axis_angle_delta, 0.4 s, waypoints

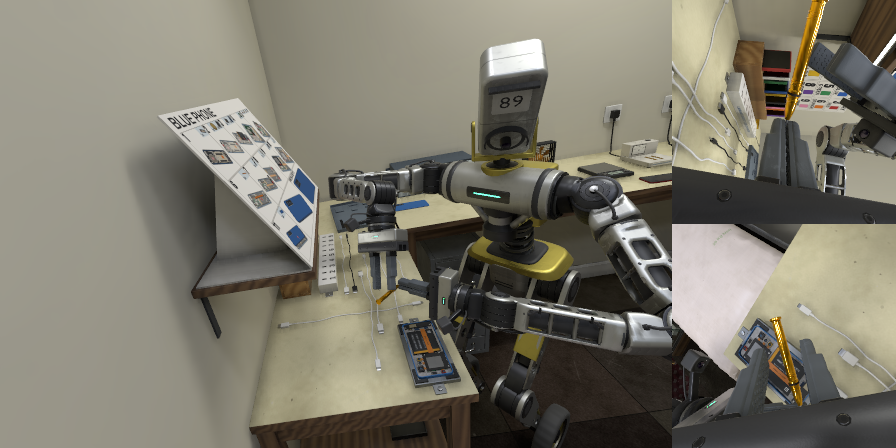R 489 -31 173, 42 34 -84, 21 -94 -27, 30. L 427 -30 138, 23 -97 0, -16 -4 99, 1. Base. Camera 899 425 612, -51 -75 -41, -77 62 -17

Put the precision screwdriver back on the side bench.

right position: 1.1 0.2 -1.3; rotation: 0.63 -0.76 -0.15 8.5
left position: 0.0 0.0 0.0; rotation: -0.23 0.97 0.00 9.2; gripper: 0.0
base: 0.0 0.0 0.0
